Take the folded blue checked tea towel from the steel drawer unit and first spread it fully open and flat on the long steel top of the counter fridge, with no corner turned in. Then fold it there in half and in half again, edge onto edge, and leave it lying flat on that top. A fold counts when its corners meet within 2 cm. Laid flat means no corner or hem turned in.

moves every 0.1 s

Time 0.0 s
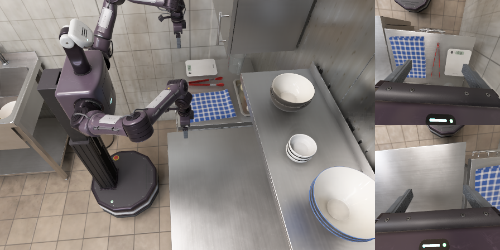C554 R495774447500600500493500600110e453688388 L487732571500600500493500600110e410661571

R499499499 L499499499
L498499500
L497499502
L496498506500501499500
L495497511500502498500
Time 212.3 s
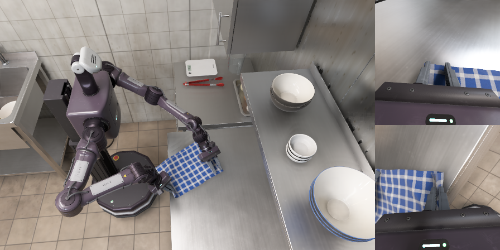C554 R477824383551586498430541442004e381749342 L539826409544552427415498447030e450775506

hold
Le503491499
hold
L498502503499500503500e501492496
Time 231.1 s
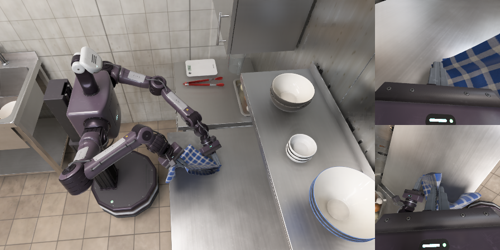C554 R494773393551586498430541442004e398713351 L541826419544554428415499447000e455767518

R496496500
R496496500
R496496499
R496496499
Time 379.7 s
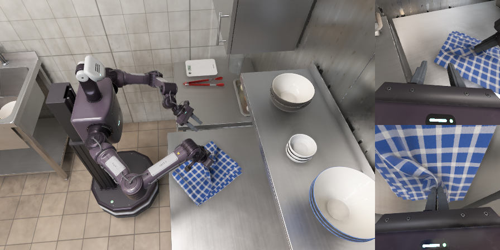C554 R523814419531591529431500572002e441756361 L515797464575556464456500410044e446792556

R475510504
R485506503500500500520
R493502501
hold
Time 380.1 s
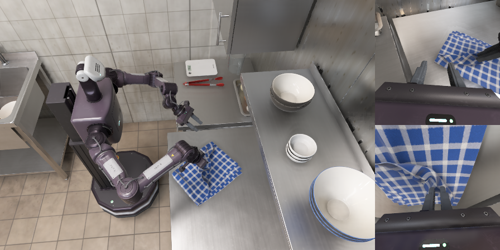C554 R518817420531590529431501572018e436758357 L515797464575556464456500410044e446792556

R499499501
R499499501500500500513
hold
hold
hold
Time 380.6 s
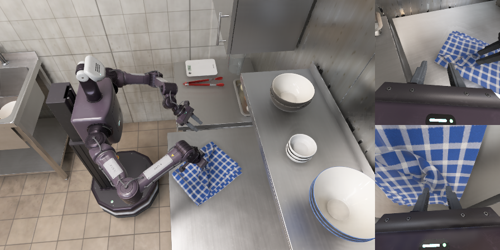C554 R518817420531590529431500572035e436758357 L515798464575556464456500410044e446792556

R499497501500500500505
R503487500
R508474499e508489507 L499499500
R512467495e509479510 L502500498
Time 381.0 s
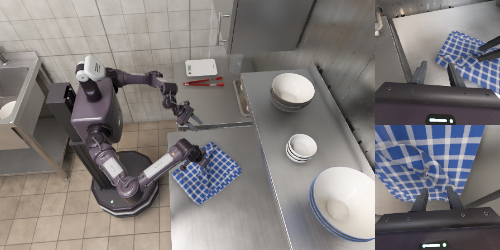C554 R520811419531590529431500572040e437756358 L515797464575556464456500410044e446791556

R515468488e507475510 L507502494
R518478474e504481507 L514504486499501501500
R520489463e502486505 L520506478499502501500
R520496456e505488507 L524508475
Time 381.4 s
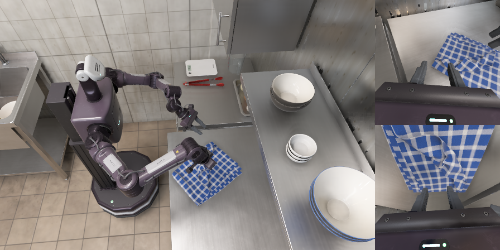C554 R528802409531591529431500572040e438747360 L522800458573556462455499411044e449791551

R521497455e508492509 L525508475500501500500
R520497457e513493513 L525507475500502500500
R519498460e515490517 L525508475
R516498468 L524510475499501499500
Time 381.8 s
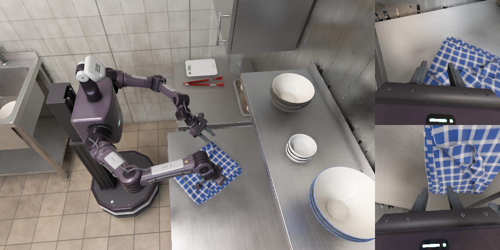C554 R538801389530591530431499572040e442743365 L534804446572557461453499412044e453788541

R512498477 L522511475
R508501486 L520513475500500499500
R506502493 L520515474501500498500
R505502496 L520516474
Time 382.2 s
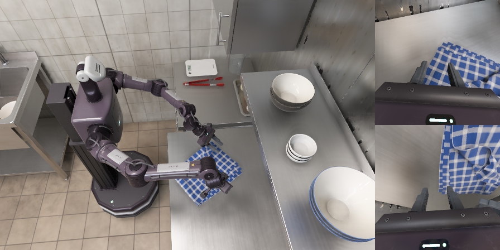C554 R543802381531590530431500572040e446742370 L544811434573556461453500412044e455784529

R504502496 L519516474
R504503496 L519515474499500500500
R504503495 L518514476
L510508486
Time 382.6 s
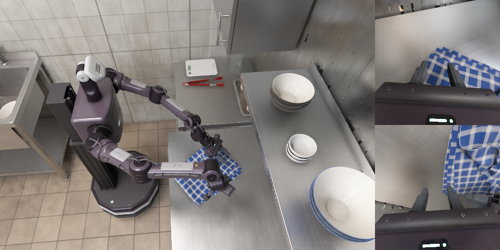C554 R546803378531590530431500572040e450743374 L554818422573556461453500412044e454780510

hold
R497498503
hold
hold
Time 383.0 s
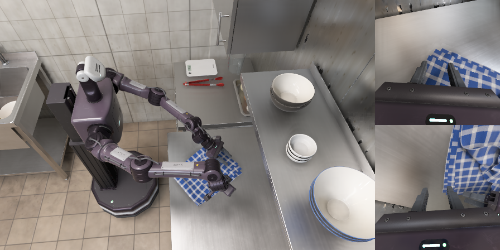C554 R546803378531590529431500572040e450743375 L554818421573556461453500412044e453779508

hold
R497500501 L497499500
hold
R496499502
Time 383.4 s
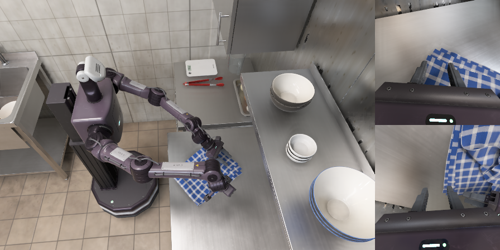C554 R546803378531590529431500572040e450743375 L554819421573556461453500412044e453780508

hold
hold
hold
L499510500
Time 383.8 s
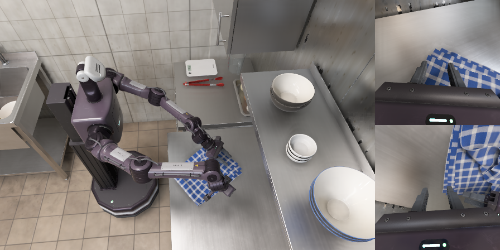C554 R546803378531590529431500572040e450743374 L554819421573556461453500412044e453780508

L500519499
L499514500
L498502501500500499500
hold
